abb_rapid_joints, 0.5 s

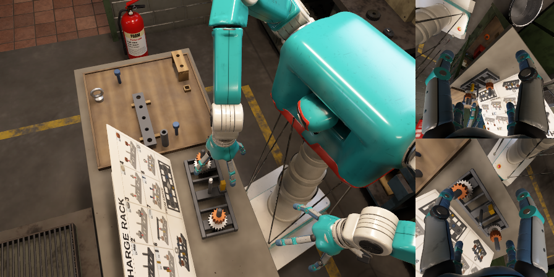R joints 135 28 -127 102 -38 46 156, 404 -58 161, 0 0 -100, 9 100 0, 126, tips 0 -72 123, 73 0 123, 0 72 124, -73 0 123. L joints 123 88 -119 137 -74 44 134, 351 230 189, 18 -36 -92, 33 90 -28, 126, tips 0 73 123, 73 0 123, 0 -73 123, -73 0 123. Torso joints 454. Camera 699 290 1005, -31 -43 -85, -85 53 3
T_ROB_R: MoveAbsJ [135.1,27.7,-127.4,102.2,-38.1,46.4,155.7], vmax, fine, tool0;
T_ROB_R: g_MoveTo 126.1;
T_ROB_R: Set_thumb [0.0,-72.5,122.8];
T_ROB_R: Set_index [72.9,0.0,123.0];
T_ROB_R: Set_middle [0.0,71.9,123.6];
T_ROB_R: Set_ring [-73.2,0.0,122.9];
T_ROB_L: MoveAbsJ [122.6,88.2,-119.3,137.5,-74.3,44.4,133.8], vmax, fine, tool0;
T_ROB_L: g_MoveTo 126.1;
T_ROB_L: Set_thumb [0.0,72.7,123.1];
T_ROB_L: Set_index [72.8,0.0,123.1];
T_ROB_L: Set_middle [0.0,-72.8,123.1];
T_ROB_L: Set_ring [-72.8,0.0,123.1];
Set_torso [453.6];

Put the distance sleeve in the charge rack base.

T_ROB_R: MoveAbsJ [133.3,33.6,-127.7,105.2,-43.0,47.2,147.9], vmax, fine, tool0;
T_ROB_R: g_MoveTo 109.4;
T_ROB_R: Set_thumb [0.0,-61.1,124.1];
T_ROB_R: Set_index [57.8,0.0,125.3];
T_ROB_R: Set_middle [0.0,57.8,125.1];
T_ROB_R: Set_ring [-57.3,0.0,125.2];
